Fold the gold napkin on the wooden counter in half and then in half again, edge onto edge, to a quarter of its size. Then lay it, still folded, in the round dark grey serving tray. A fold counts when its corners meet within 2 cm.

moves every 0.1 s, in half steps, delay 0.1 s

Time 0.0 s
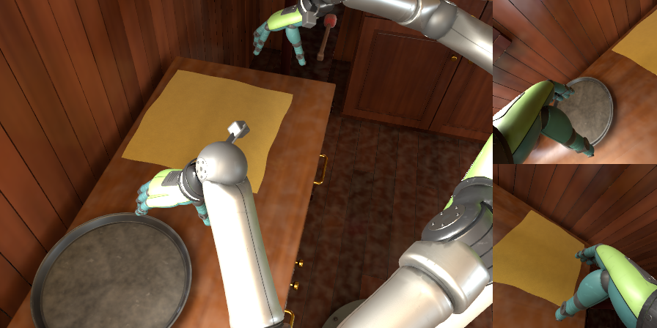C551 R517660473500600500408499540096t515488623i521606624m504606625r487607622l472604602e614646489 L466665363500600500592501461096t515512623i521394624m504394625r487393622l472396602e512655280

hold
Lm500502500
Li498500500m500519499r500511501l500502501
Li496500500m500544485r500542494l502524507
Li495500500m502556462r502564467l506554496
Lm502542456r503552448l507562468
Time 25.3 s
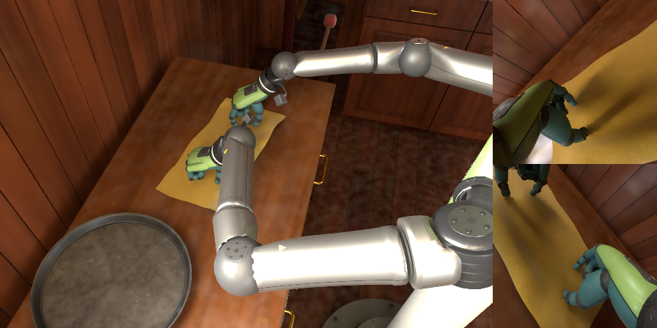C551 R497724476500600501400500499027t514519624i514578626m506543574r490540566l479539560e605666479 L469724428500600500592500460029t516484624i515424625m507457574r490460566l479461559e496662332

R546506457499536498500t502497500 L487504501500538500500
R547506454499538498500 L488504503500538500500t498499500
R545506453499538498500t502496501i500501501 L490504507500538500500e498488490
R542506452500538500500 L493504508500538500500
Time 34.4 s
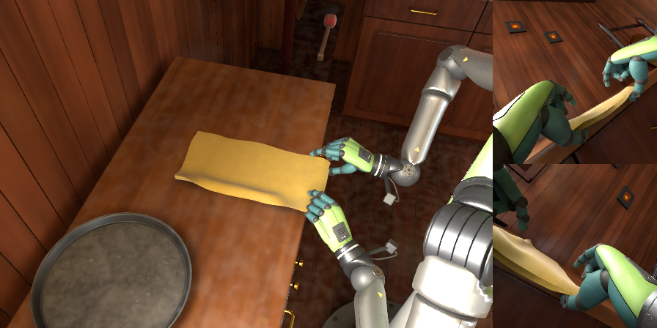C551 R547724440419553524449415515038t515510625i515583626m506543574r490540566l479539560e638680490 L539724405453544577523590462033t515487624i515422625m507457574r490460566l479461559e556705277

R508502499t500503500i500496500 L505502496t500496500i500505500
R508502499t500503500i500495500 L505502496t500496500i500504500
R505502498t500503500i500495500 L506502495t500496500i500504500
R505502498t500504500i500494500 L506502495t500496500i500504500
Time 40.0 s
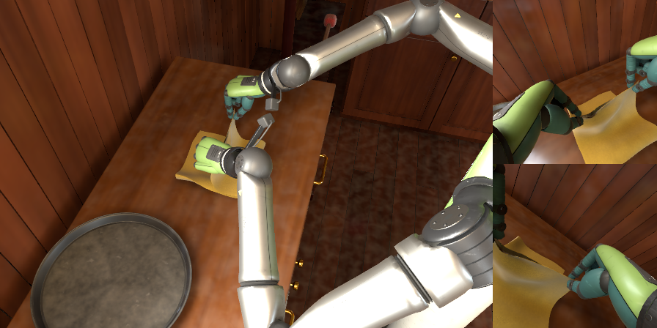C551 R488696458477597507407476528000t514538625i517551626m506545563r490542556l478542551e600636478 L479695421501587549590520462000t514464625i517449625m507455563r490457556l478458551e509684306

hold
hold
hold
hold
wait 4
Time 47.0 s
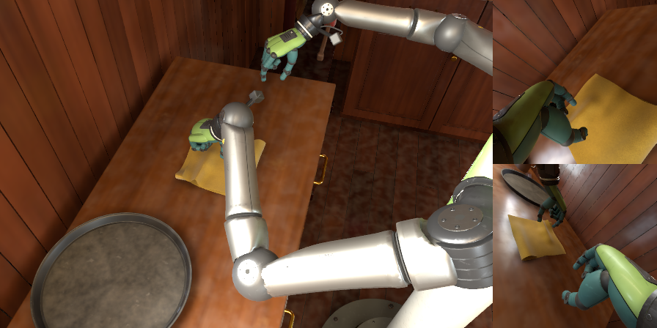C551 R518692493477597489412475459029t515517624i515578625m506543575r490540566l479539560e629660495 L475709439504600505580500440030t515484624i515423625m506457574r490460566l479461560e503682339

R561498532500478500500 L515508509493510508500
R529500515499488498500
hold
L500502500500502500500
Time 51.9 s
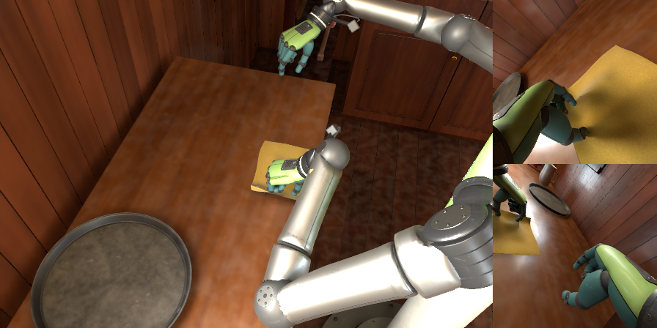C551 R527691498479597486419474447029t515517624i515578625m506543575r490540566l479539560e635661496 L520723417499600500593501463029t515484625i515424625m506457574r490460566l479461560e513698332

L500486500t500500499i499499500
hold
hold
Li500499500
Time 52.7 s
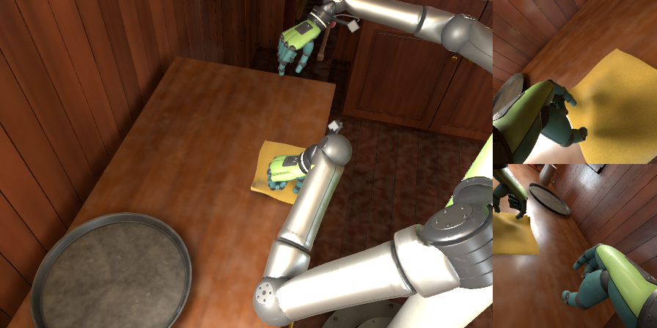C551 R527691498479597486419474447029t515517624i515578625m506543575r490540566l479539560e635661496 L520719417499600500593501463030t515484624i515423625m506457574r490460566l479461560e512697333

L502454499512508512500
L501474497518512520500
L501484497520516524500
L502486499521516526500
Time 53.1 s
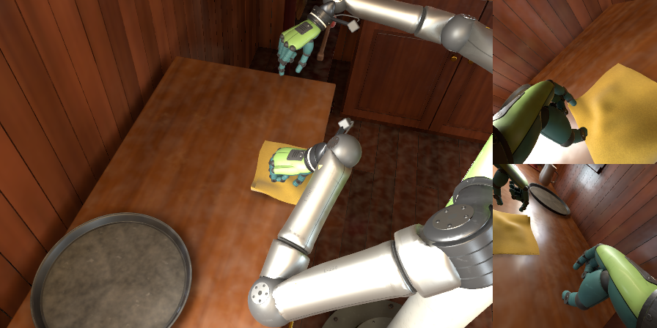C551 R527691498479597486419474447029t515517624i515578625m506543575r490540566l479539560e635661496 L520711418488599510589515457030t515484624i515423625m506457574r490460566l479461560e510694331

L504490498522516525500
L503492497522516525500
L505492496522516525500
L510494493522518525500
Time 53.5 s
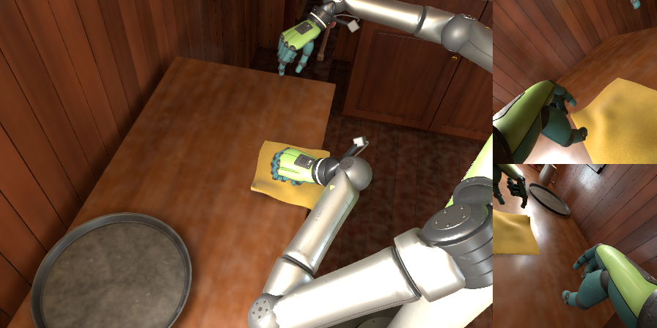C551 R527691498479597486419474447029t515517624i515578625m506543575r490540566l479539560e635661496 L520708418472592528578539451030t515484624i515423625m506457574r490460566l479461560e510693322

L515496489522518525500e505488447
L518498485521516523500
L520500486521516523500
L520500486522516525500
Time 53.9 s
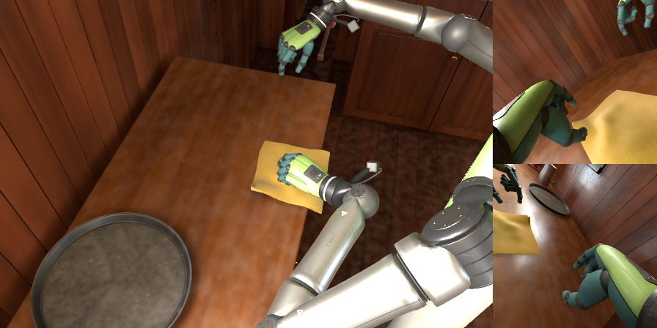C551 R527691498479597486419474447029t515517624i515578625m506543575r490540566l479539560e635661496 L523706416460580546562560450030t515484624i515423625m506457574r490460566l479461560e511691311

L525502482522516525500
L533504476522516525500
L540506473522516525500
L547508472520516524500e516500468
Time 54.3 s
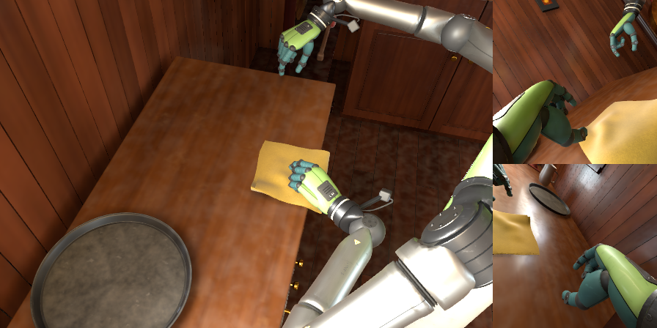C551 R527691498479597486419474447029t515517624i515578625m506543575r490540566l479539560e635661496 L529706412453562562543578455030t515484624i515423625m506457574r490460566l479461560e515690301

L556510473518514520500e515506480
L562512476515512518500
L566514481510508513500
L562514487508506507500
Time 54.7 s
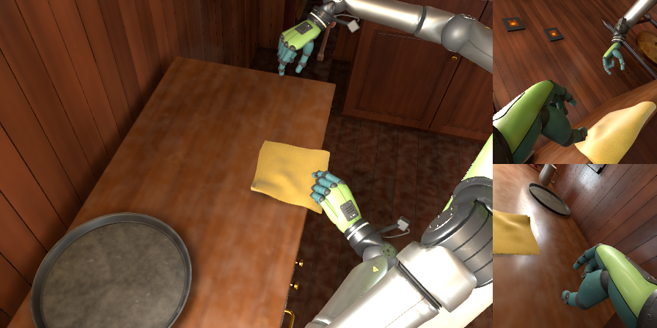C551 R528691498479597486419474447029t515517624i515578625m506543575r490540566l479539560e635661496 L542708407451547573526588461030t515484624i515423625m506457574r490460566l479461560e519692296

L539508493
L513504499
hold
hold
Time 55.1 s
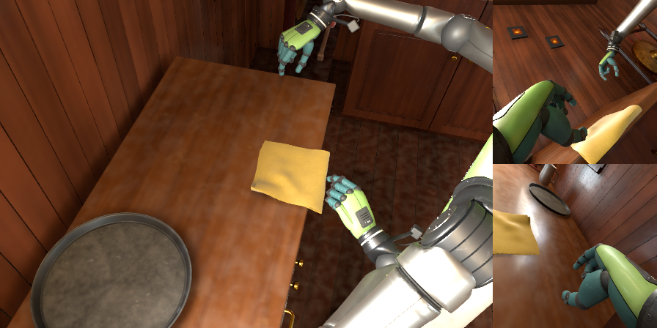C551 R527691498479597486419474447029t515517624i515578625m506543575r490540566l479539560e635661496 L549710406452544576524590463030t515484624i515423625m506457574r490460566l479461560e523697296

L497526488500502500500t500502500i500497500
L492552477t500508500i500491500
L492562477501502502500t500508500
L493560490
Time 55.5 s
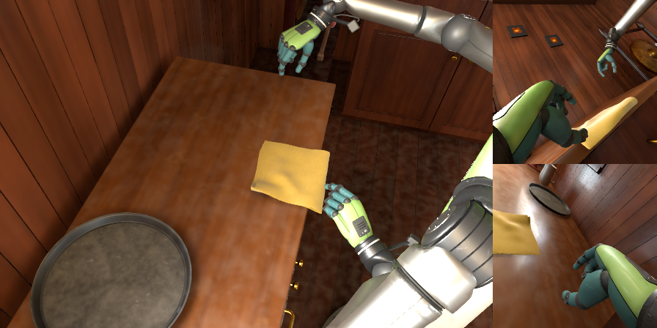C551 R527691498479597486419474447029t515517624i515578625m506543575r490540566l479539560e635661496 L548717403452544576523590463036t515488624i515417626m506457574r490460566l479461560e523696294

L490552507500502500500e499510513
L487540519
L482522528
L480510533
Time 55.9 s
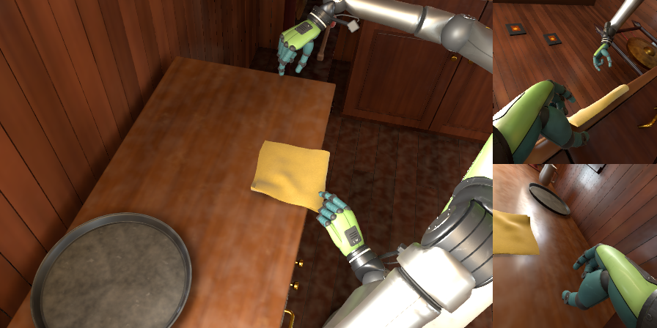C551 R527691498479597486419474447029t515517624i515578625m506543575r490540566l479539560e635661496 L546727405453544577522590463042t515492624i515414625m506457574r490460566l479461560e524698296

L479502536
L480498533
L487490525
L493482514
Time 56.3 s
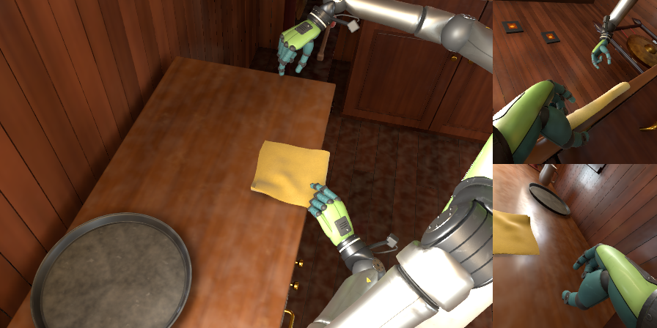C551 R527691498479597486419474447029t515517624i515578625m506543575r490540566l479539560e635661496 L541727413453544577523590463042t515492624i515414625m506457574r490460566l479461560e523700300

L498476505
L501474502
L500482500
hold
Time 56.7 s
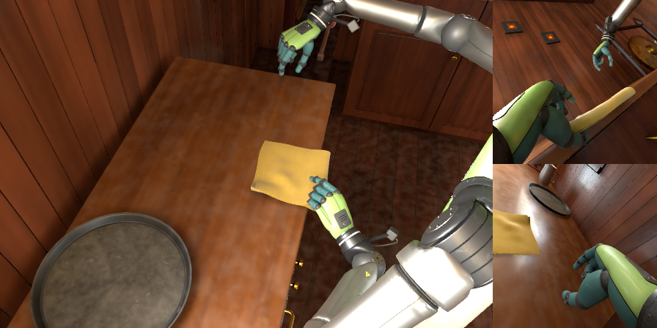C551 R527691498479597486419474447029t515517624i515578625m506543575r490540566l479539560e635661496 L541722414453544577523590462042t515492624i515414625m506457574r490460566l479461560e522699301

hold
hold
L502502499t500493500i500505500
L503502497
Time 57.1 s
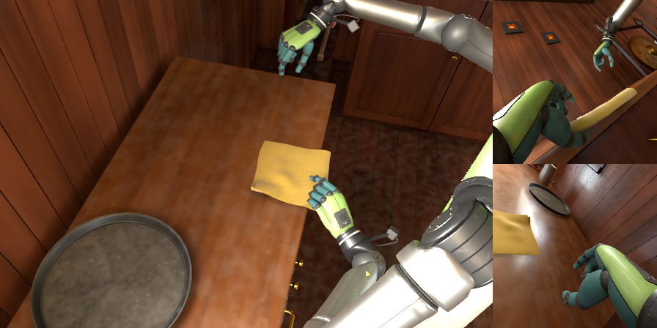C551 R527691498479597486419474447029t515517624i515578625m506543575r490540566l479539560e635661496 L541722414453544577523590463042t515492624i515414625m506457574r490460566l479461560e522699300

L503502497
L501504497t500496500i500505500
L501504497i500505500
L503504497t500497500i500505500
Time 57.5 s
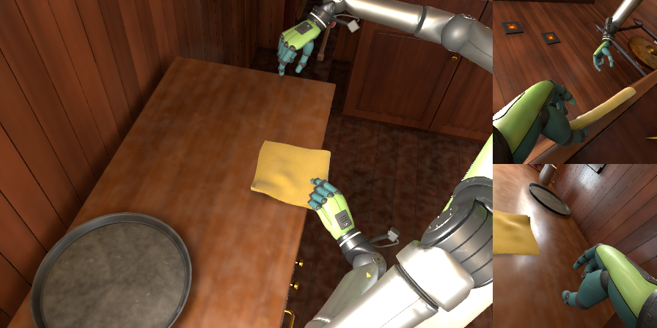C551 R527691498479597486419474447029t515517624i515578625m506543575r490540566l479539560e635661496 L541723413453544577523590463031t514485624i515421626m506457574r490460566l479461560e522699300

L502504495t501497500i500505500
Lt501496500i500505500
L501502497t500496500i500505500
L503504497t500496500i500505500
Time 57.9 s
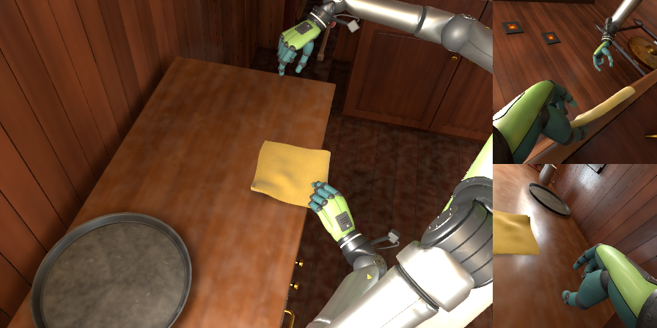C551 R527691498479597486419474447029t515517624i515578625m506543575r490540566l479539560e635661496 L541723412453544577523590463025t515481624i515426626m506457574r490460566l479461560e522699300

L502504495t500496500i500505500
L503504497t500496500i500506500
L501502497t500496500i500506500
L501502497t500496500i500506500
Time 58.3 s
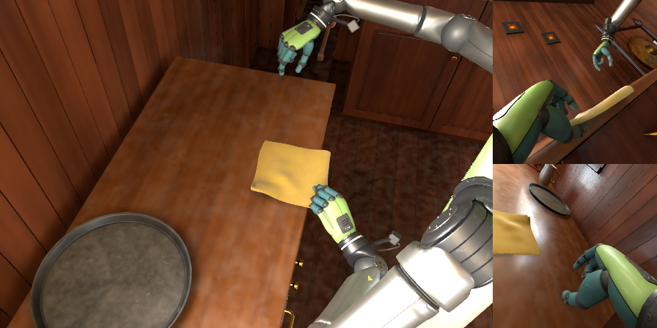C551 R527691498479597486419474447029t515517624i515578625m506543575r490540566l479539560e635661496 L542724411453544577523590462017t515477624i515432626m506457574r490460566l479461560e523699299

L503502497t500496500i500506500e497498503
L503504497t500496500i500506500
L501504497t500496500i500506500
L500504496t500496500i501506500
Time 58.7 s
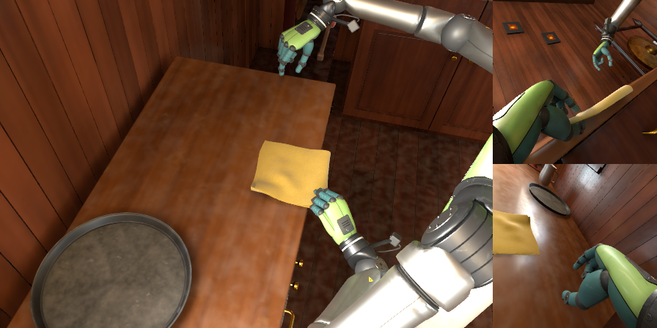C551 R527691498479597486419474447029t515517624i515578625m506543575r490540566l479539560e635661496 L542725411453544577523590463010t515472624i516439626m506457574r490460566l479461560e522699299

L500502496t500496500i501506500
L503502497t500496500i501507500
Lt500495500i501506499
Lt500495500i501507499
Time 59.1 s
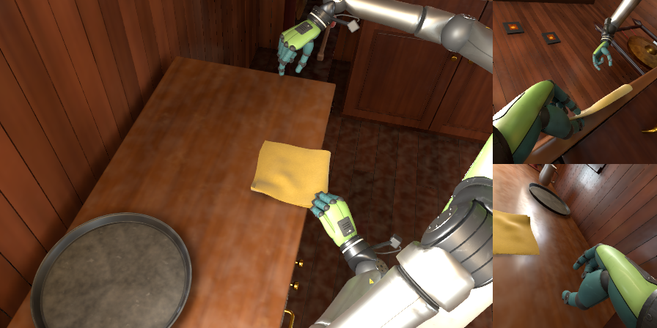C551 R527691498479597486419474447029t515517624i515578625m506543575r490540566l479539560e635661496 L543725410453544577523590463002t515468624i517446626m506457574r490460566l479461560e522699299

Lt500494500i501506498
Lt500493499
Lt500496499i500503499
Lt500486496i501511496m500500499r500500499l500500499
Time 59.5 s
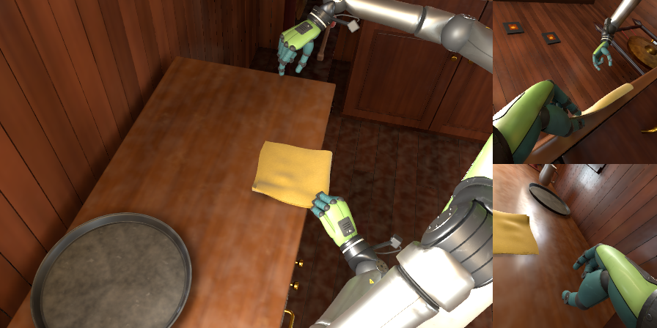C551 R527691498479597486419474447029t515517624i515578625m506543575r490540566l479539560e635661496 L543725410453544577523590463000t515468626i517449625m506457574r490460566l479461560e523699299

Lt502478493i503518492m501500497r500500497l501500497
Lt502473491i504523490
Lm500500497r500500497l501499497
Lm500500497r500500497l501499497
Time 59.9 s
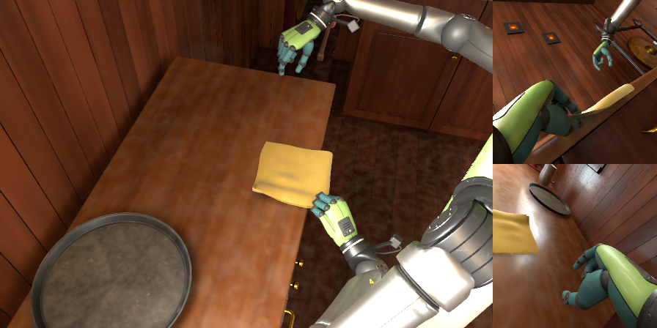C551 R527691498479597486419474447029t515517624i515578625m506543575r490540566l479539560e635661496 L543725410453544577523590463000t515465625i517449626m507457572r490460563l479461557e523699299

Lm500500497
Lm500500497r500500497l500500498
L498498501m500500497r500500497l500500498
L497486503m500500497l500500498
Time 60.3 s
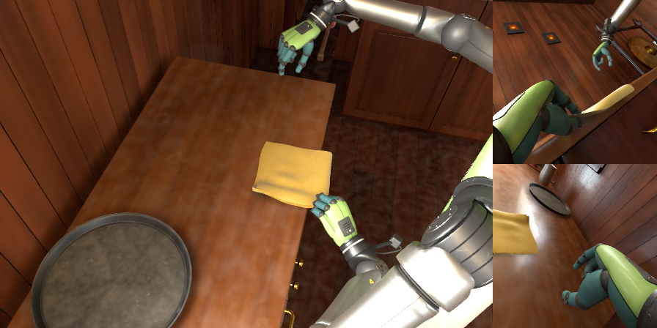C551 R527691498479597486419474447029t515517624i515578625m506543575r490540566l479539560e635661496 L543725410453544577523590463000t515465625i517449626m506457568r491460560l479460554e523699299

L494470507497500499500m500500497r500499497l500499498
L490458511m500500497
L487450515499500498500m500499498l500499499
L482446519497500497500m500499498r499499499l500499499
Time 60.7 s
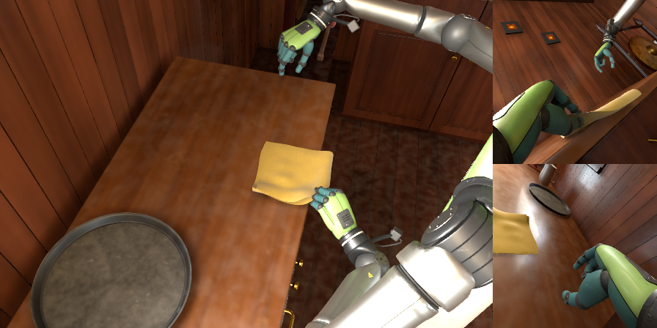C551 R527691498479597486419474447029t515517624i515578625m506543575r490540566l479539560e635661496 L541718412453545576523589461000t515465625i517449625m506457564r491459557l479459552e521697299

L477444521495498498500e478480510
L474444525495498498500m500499499r499499499e476480515
L470442531497498497500r500498499e477480517
L465444534497500497500
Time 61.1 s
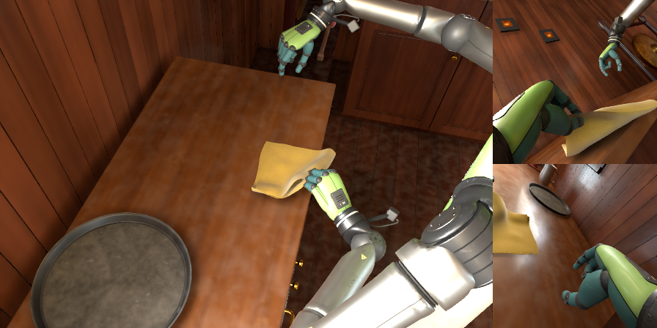C551 R527691498479597486419474447029t515517624i515578625m506543575r490540566l479539560e635661496 L536706417454549574526587459000t515465625i517449625m506455563r490458556l478458551e517693300

L461442535495498498500
L460442538494498496500
L458440539493498494500
L454442539493498494500e469468534
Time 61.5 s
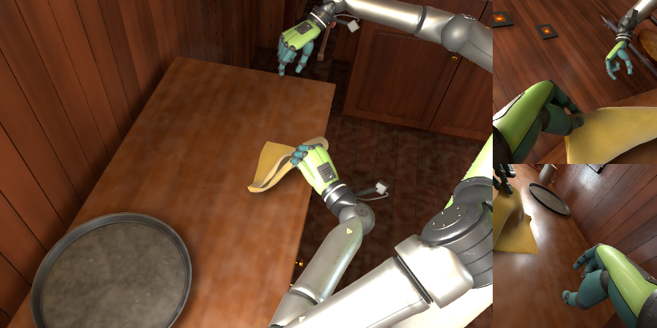C551 R527691498479597486419474447029t515517624i515578625m506543575r490540566l479539560e635661496 L527694425454553572528585455000t515465625i517449625m506455563r490457556l478458551e512689305

L450444536491496495500e469462534
L447446533491496495500e471462528
L445448529491496495500e475460522
L443448524491496495500
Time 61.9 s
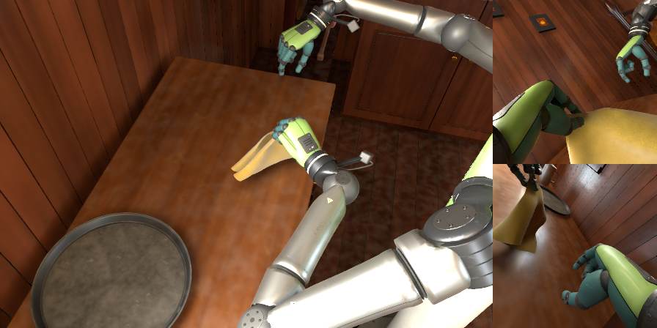C551 R527691498479597486419474447029t515517624i515578625m506543575r490540566l479539560e635661496 L516682432455559567533581451000t515465625i517449625m506455563r490457556l478458551e505681312

L445448518490496493500
L449448512490494493500
L454450505493492494500
L459458497494492496500
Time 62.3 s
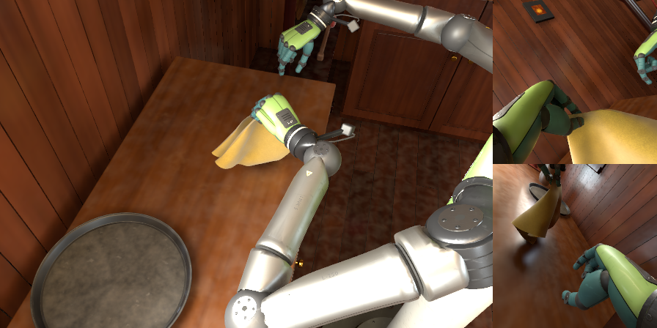C551 R527691498479597486419474447029t515517624i515578625m506543575r490540566l479539560e635661496 L505671435456566561539575447000t515465625i517449625m506455563r490457556l478458551e500672315

L466464493497494497500
L480480496497496499500
hold
hold
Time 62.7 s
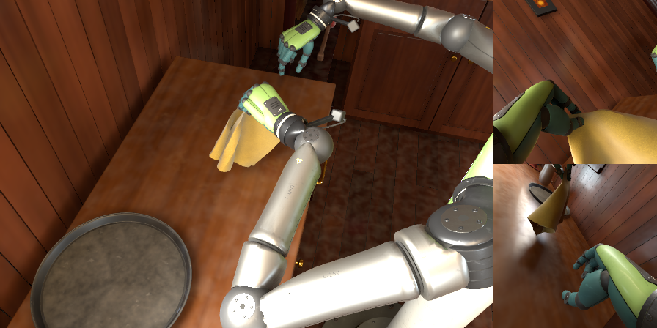C551 R527691498479597486419474447029t515517624i515578625m506543575r490540566l479539560e635661496 L499665434455568557542573446000t515465625i517449625m506455563r490457556l478458551e499667315

L500500500
hold
hold
hold
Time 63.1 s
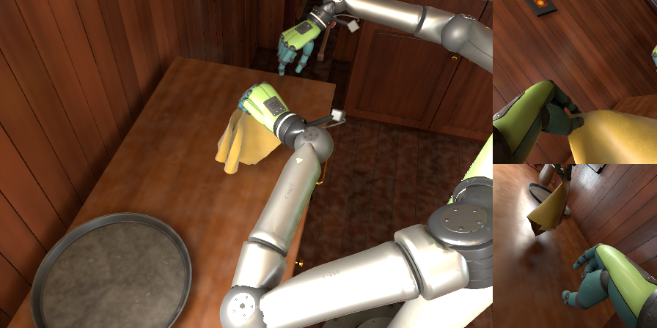C551 R527691498479597486419474447029t515517624i515578625m506543575r490540566l479539560e635661496 L499665434454568557542573446000t515465625i517449625m506455563r490457556l478458551e499667315

hold
hold
hold
hold
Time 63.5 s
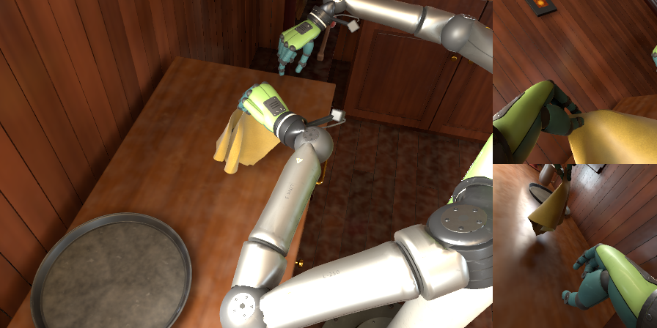C551 R527691498479597486419474447029t515517624i515578625m506543575r490540566l479539560e635661496 L499665434454568557542573446000t515465625i517449625m506455563r490457556l478458551e499667315

hold
hold
hold
hold
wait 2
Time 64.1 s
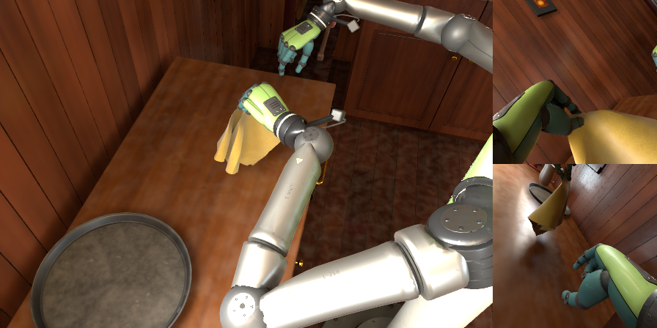C551 R527691498479597486419474447029t515517624i515578625m506543575r490540566l479539560e635661496 L499665434454568557542573446000t515465625i517449625m506455563r490457556l478458551e499667315

hold
hold
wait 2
L501490502494488492500e493490532
L504482505489476485500e486486566
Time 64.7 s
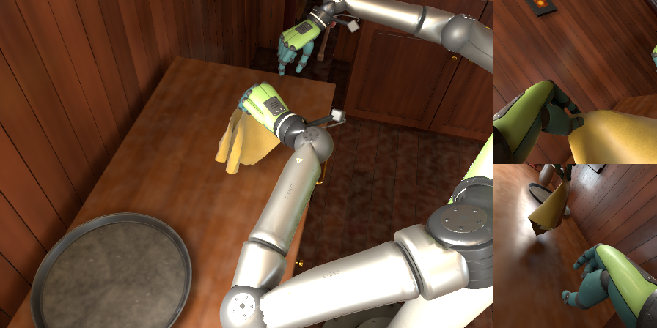C551 R527691498479597486419474447029t515517624i515578625m506543575r490540566l479539560e635661496 L499665434454568557542573446000t515465625i517449625m506455563r490457556l478458551e499667315

L505482506485470482500
L504484505484470483500
L503484503484472483500
L502486504485470482500
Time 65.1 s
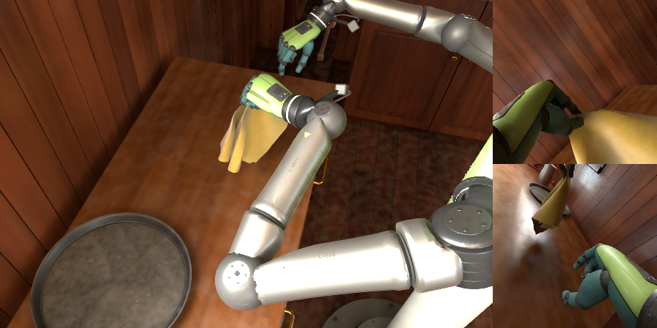C551 R527691498479597486419474447029t515517624i515578625m506543575r490540566l479539560e635661496 L499662434454578541561562450000t515465625i517449625m506455563r490457556l478458551e496664330

L502488504485470482500
L502492504485470482500
L502494504488470483500e507474563
L502496504493468485500e497432541
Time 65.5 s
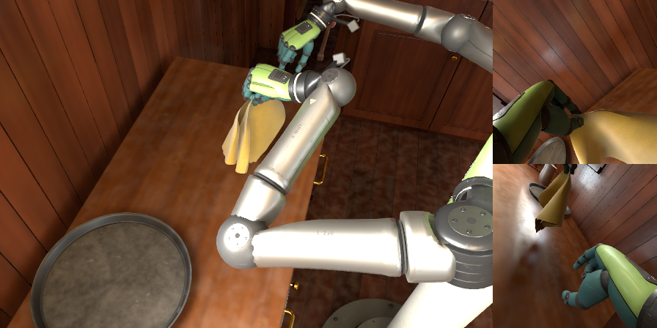C551 R527691498479597486419474447029t515517624i515578625m506543575r490540566l479539560e635661496 L500660434458588523578548460000t515465625i517450625m506455563r490457556l478458551e496661347

L498498501496468486500e491380519
L495496498498466486500e496364511
L493496494498464486500e508380512
L494498496498466486500e514404516
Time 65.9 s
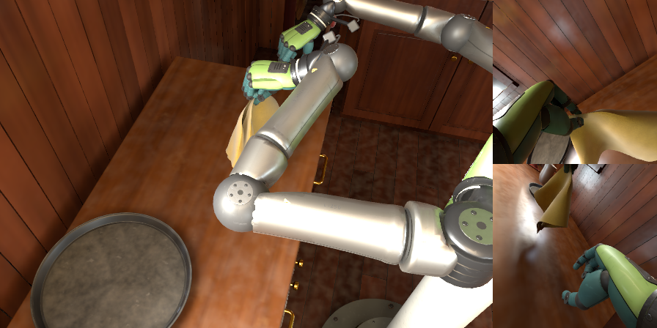C551 R527691498479597486419474447029t515517624i515578625m506543575r490540566l479539560e635661496 L500660434464593510591537480000t514465625i517450625m506455563r490457556l478458551e496640353

L492498497498466486500e516422517
L492496497497466484500e519436518
L494498496497468484500e519446518
L493498494498468486500e518454516
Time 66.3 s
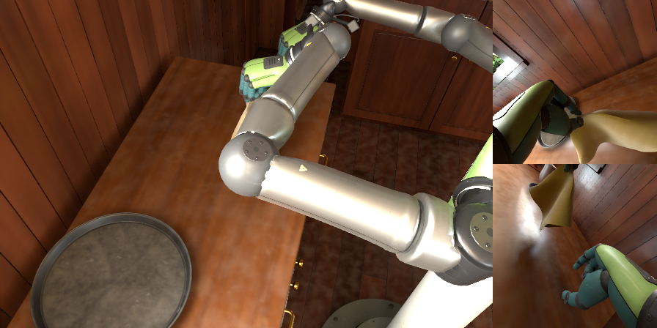C551 R527691498479597486419474447029t515517624i515578625m506543575r490540566l479539560e635661496 L498659433473596501596526504000t514465625i517450625m506455563r490457556l478458551e499622357

L490498492501466487500e516464510
L486502489502466486500e511474504
L481512482504468485500e505484496
L477520478506468484500e500490489
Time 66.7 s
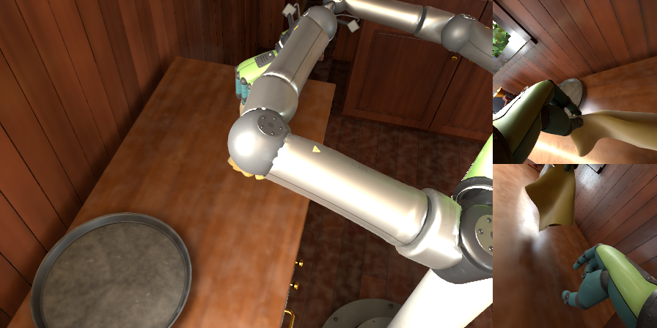C551 R528691498479597486419474447029t515517624i515578625m506543575r490540566l479539560e635661496 L497660431485599496594516529000t513465625i517450625m506455563r490457556l478458551e503614359

L476528476506468484500e498494486
L476530476505470487500e498494486
L472534473504474489500e496494482
L472536471504480494500e497494479
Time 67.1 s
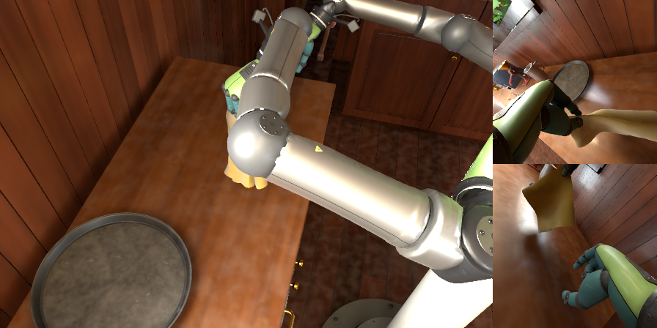C551 R527691498479597486419474447029t515517624i515578625m506543575r490540566l479539560e635661496 L492665426497600498586504551000t513465625i517450625m506455563r490457556l478458551e502612356

L468540468503484497500e499488478
L467544467500488500500e497494479
L466548465500490500500e490512478
L464548464500490500500e486522474
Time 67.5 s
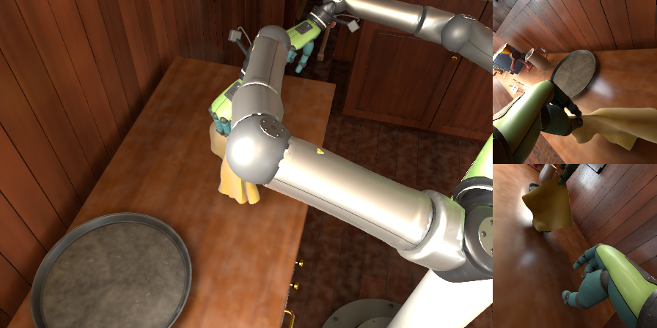C551 R528691498479597486419474447029t515517624i515578625m506543575r490540566l479539560e635661496 L486674419500600500579500561000t513465625i517450625m506455563r490457556l478458551e502611352

L459546459500490500500e485524472
L459542457500490500500
L457540454
L454538453500496500500
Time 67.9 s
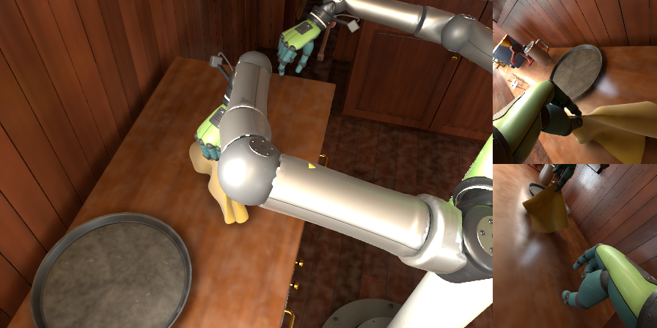C551 R528691498479597486419474447029t515517624i515578625m506543575r490540566l479539560e635661496 L477684410500600500574500567000t513465625i518450625m506455563r490457556l478458551e499616345

L454534451
L453532449500498500500
L450530448
L447528447501498502500
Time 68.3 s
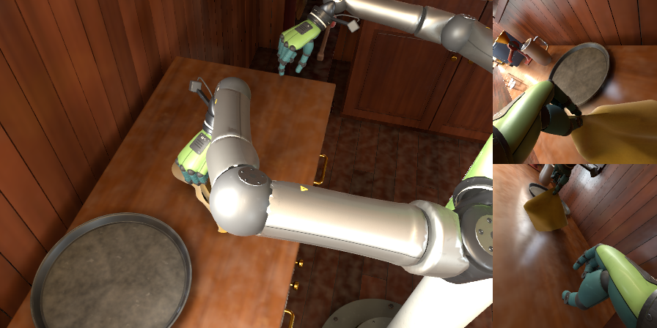C551 R527691498479597486419474447029t515517624i515578625m506543575r490540566l479539560e635661496 L467692399501600500572500569000t512465625i518450625m506455563r490457556l478458551e496621336

L447526445
L447524445500498500500
L447520445
L445518446e501510464
